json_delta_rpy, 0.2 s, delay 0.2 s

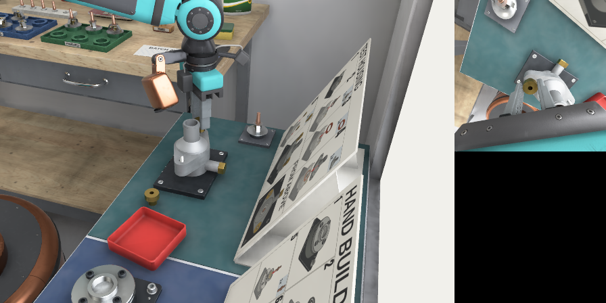R 618 344 100, 0 0 -100, 83 -55 0, 27. Camera 1038 -321 569, -39 72 -57, 87 49 3

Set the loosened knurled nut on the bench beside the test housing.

{"arm": {"rotation": {"roll": 0.0, "pitch": 0.0, "yaw": 23.1}, "grip": 0.00}}
